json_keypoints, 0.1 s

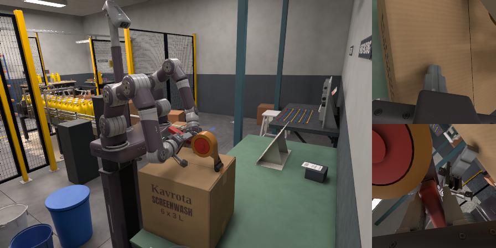R 373 -40 448, 4 100 -3, -54 0 -84, 30. L 365 62 345, 36 -51 -78, -27 -86 44, 0. Base. Camera 850 -875 806, -48 83 -29, 87 49 -3
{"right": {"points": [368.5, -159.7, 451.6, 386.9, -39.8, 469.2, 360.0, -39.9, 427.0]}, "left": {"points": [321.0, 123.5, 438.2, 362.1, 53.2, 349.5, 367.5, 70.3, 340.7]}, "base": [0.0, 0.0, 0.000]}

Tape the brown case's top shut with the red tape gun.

{"right": {"points": [368.7, -159.3, 448.2, 379.1, -39.4, 452.9, 368.0, -39.5, 436.3]}, "left": {"points": [320.9, 122.8, 436.8, 361.2, 52.8, 347.6, 366.6, 69.9, 338.8]}, "base": [0.0, -0.1, 0.000]}
